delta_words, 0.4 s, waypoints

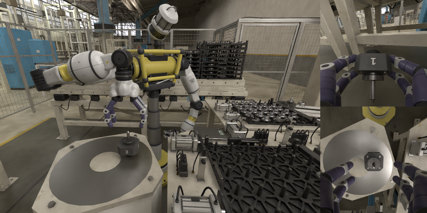R -182 367 759, 0 100 0, 100 0 -3, 141, tips 29 -83 235, 29 83 235, -29 83 234, -29 -83 235. L 140 1103 1915, -38 24 90, 93 13 35, 105, tips 30 64 234, 29 -67 234, -29 -67 234, -29 64 234. Camera 1341, 0 34 94, 100 0 0

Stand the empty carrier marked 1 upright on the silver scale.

R right 0 tipaway 0 close 1t500500500i500500500m500500500r500500500 L right 70 up 22 near 12 tipaway 7 cw 22 tipleft 2 close 15t500478497i500538494m500539494r500458492
